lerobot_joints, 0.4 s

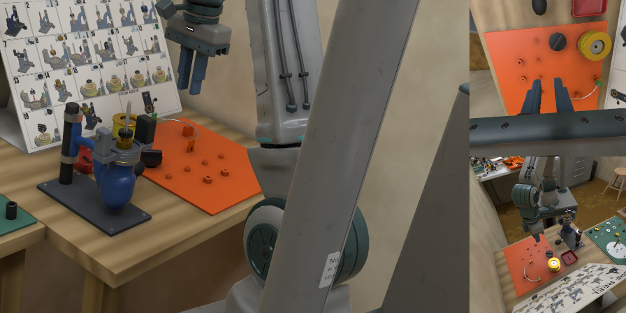R joints -4 25 -28 94 12 64 -134, 550 -146 169, 0 0 -100, 95 30 0, 18. Torso joints 380. Camera -370 492 564, 69 -59 -42, -56 -80 19
{"j1.pos": -4.2, "j2.pos": 25.0, "j3.pos": -27.7, "j4.pos": 93.8, "j5.pos": 12.5, "j6.pos": 64.5, "j7.pos": -134.2, "grip.pos": 17, "t1.pos": 380.3}

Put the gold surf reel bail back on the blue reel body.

{"j1.pos": 2.9, "j2.pos": 37.3, "j3.pos": -26.1, "j4.pos": 87.3, "j5.pos": 18.3, "j6.pos": 59.7, "j7.pos": -140.6, "grip.pos": 17, "t1.pos": 380.1}
